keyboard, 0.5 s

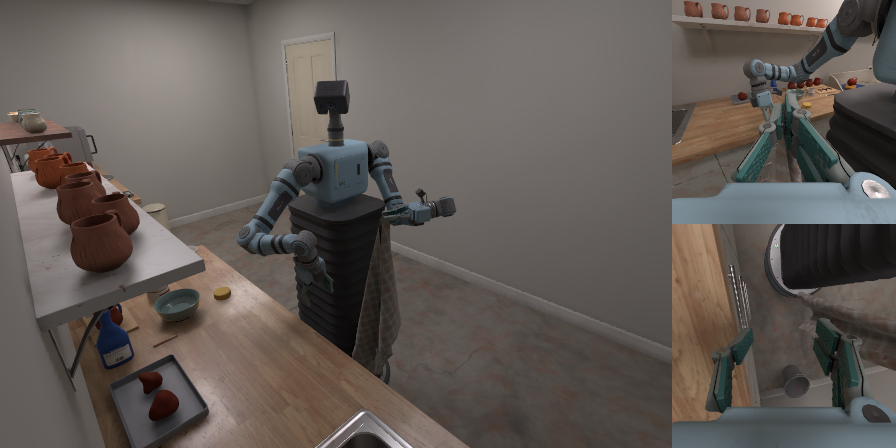R -89 690 1033, 10 96 25, 76 -24 61, 78. L 162 472 1163, -96 5 -27, -27 0 96, 2. Camera 1678, -2 39 92, 100 4 0

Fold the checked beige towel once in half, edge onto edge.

R> d16 r5 s11 i4 e19 j1 x5 L> a2 r79 s3 e2 x1
